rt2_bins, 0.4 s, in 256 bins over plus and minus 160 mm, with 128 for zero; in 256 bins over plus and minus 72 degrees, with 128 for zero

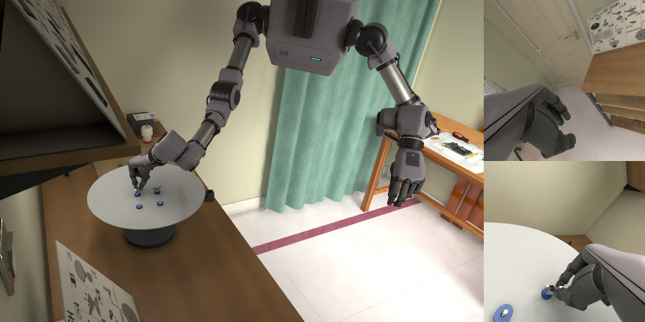R 613 -326 162, 2 -9 -100, -13 -99 9, 0, tips 14 39 124, 21 51 125, 5 44 63, -12 42 57, -28 39 51. L 461 419 307, 0 0 -100, -98 -20 0, 23, tips 15 -28 124, 22 -66 125, 5 -65 125, -11 -40 66, -27 -38 60. Base. Camera 1393 340 857, -80 -32 -50, -42 90 9

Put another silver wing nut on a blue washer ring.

0 130 130 127 128 128 128 255 128 128 128 128 128 128 128 128 128 128 128 128 128 128 128 128 128 128 128 128 128 194 128 128 128 128 128 128 128 128 128 128 128 128 128 128 128 128 128 128
